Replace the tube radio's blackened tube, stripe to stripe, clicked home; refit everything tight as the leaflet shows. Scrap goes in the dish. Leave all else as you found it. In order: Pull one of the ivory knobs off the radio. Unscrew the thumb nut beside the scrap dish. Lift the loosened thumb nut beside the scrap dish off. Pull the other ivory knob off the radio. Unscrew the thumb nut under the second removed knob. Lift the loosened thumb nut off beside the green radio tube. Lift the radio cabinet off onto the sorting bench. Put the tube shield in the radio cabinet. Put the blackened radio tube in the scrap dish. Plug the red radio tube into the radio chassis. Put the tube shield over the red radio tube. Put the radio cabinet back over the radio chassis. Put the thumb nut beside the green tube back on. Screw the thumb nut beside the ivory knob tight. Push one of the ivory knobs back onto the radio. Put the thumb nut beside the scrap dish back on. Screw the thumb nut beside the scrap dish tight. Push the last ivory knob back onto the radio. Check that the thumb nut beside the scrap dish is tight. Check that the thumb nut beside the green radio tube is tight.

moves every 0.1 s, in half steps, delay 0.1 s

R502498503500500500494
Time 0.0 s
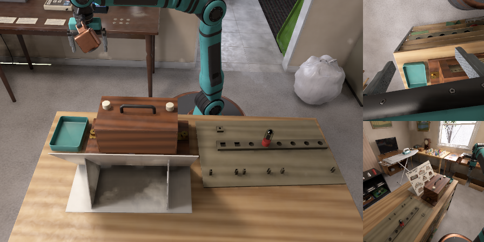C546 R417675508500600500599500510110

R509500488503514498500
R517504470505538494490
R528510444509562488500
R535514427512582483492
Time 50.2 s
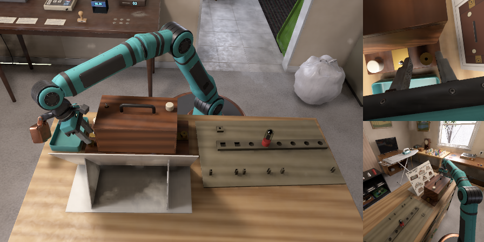C546 R424717438541591504513498401042

R498336551488414531500
R511342554487408532500
R547368557486406528500
R589398559484406522500
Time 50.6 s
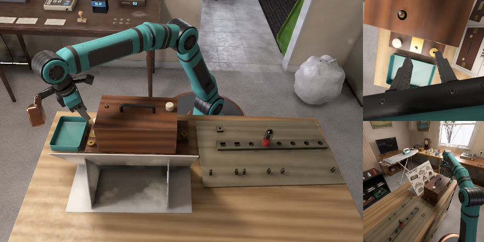C546 R423693445522597512555497416042

R625432557482408516500
R648456555481410512500
R657470553480412510500
R661478550480414510500
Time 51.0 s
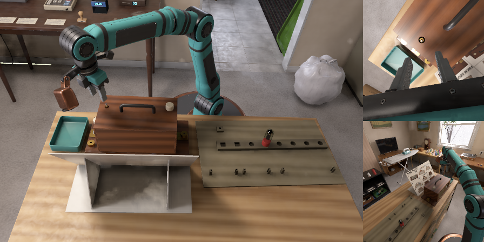C546 R441683453508599510588498452042

R654484543480418507500
R641490535483424508504
R618498525494420509500
R598502517504414512500
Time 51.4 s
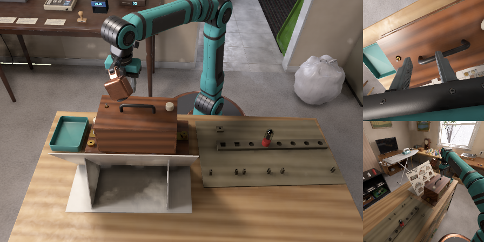C546 R463681459500600502600500493046

R580506510515406516500
R574510505519402518500
R571512502521400522500
R569514499521398522503
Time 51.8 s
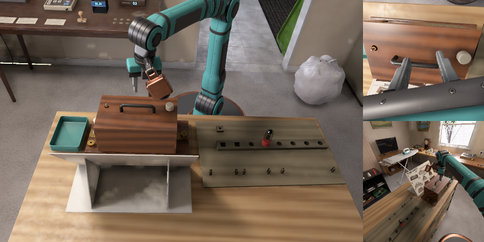C546 R474682461491599506594506535046

R568514494521398522500
R568514494523398521500
R568514492523398521500
R568514492521398522503
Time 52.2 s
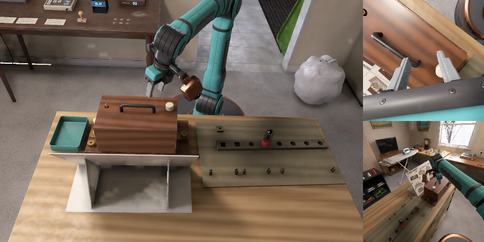C546 R486685460474596508556508582049

R564514489520404520500
R558512491518414517500
R542508493514440512500
R525504497508464507500
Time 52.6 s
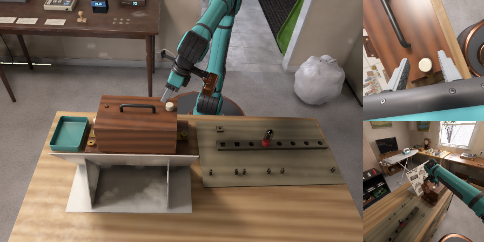C546 R494687458462593503514503599052

hold
hold
hold
hold
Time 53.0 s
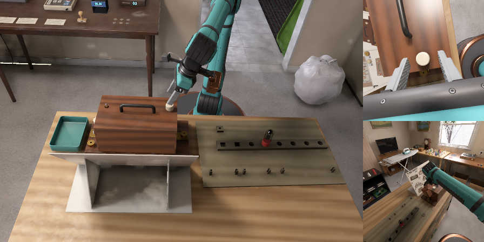C546 R497687457459591500498499600052

R502518499500504500494
R501540494500506500500
R500554493
R499554496
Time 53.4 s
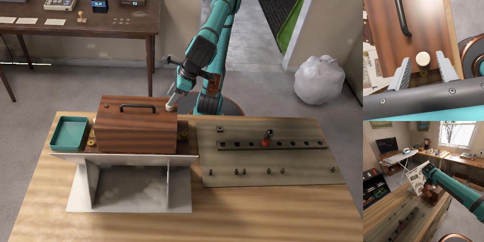C546 R497692457459591501500499600046

R500538500
R501520502
hold
R501502502497500500460
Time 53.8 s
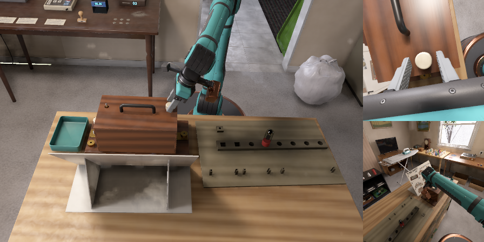C546 R497697456459591501501499600046

R501498502497500500460
R501498502500500500460
R501498502500500500500
hold
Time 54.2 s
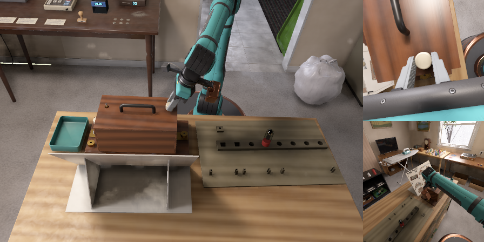C546 R497697456459591501501500600029

hold
R501484502
R501472502
R501460502
R501458504
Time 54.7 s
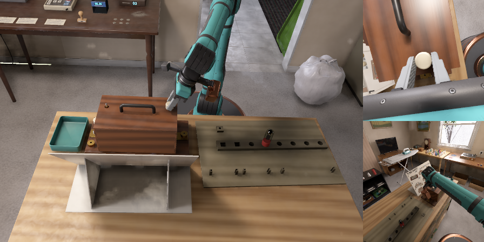C546 R497694456460591500501500600029

R500470503
hold
hold
hold
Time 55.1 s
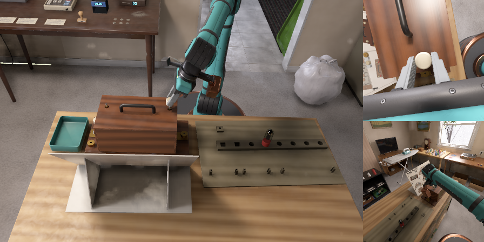C546 R497691456459591500501500600029

hold
R526496518
R552498533
R583514551
R596536558
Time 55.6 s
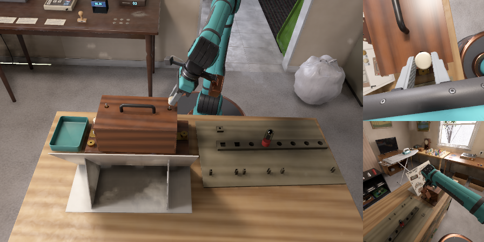C546 R501691459459591501501500600029

R579578549
R551614532
R525642517
R510652507
